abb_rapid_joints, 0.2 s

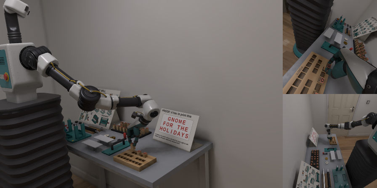R joints 13 48 58 79 -103 -102, 283 -508 78, -21 2 -98, 10 100 0, 5, tips 15 33 124, 15 60 126, 7 45 62, -10 43 56, -22 42 51. Torso joints 461. Base. Camera -631 -1367 595, 75 63 -20, 63 -77 -8
MoveAbsJ [13.2,48.3,58.4,79.3,-103.0,-102.4], vmax, fine, tool0;
g_MoveTo 4.5;
Set_thumb [15.2,33.0,124.2];
Set_index [15.5,60.3,125.6];
Set_middle [6.7,44.8,62.5];
Set_ring [-10.0,43.1,55.8];
Set_little [-21.8,41.7,51.0];
Set_torso [461.1];
Set_base [0.0,0.0,0.0];

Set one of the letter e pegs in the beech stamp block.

MoveAbsJ [14.3,47.1,56.3,77.6,-102.8,-103.7], vmax, fine, tool0;
g_MoveTo 0.0;
Set_thumb [17.2,50.4,118.3];
Set_index [18.5,43.9,119.7];
Set_middle [6.6,45.0,63.3];
Set_ring [-10.3,42.5,55.9];
Set_little [-21.1,40.8,51.8];
Set_base [0.0,-0.1,0.0];
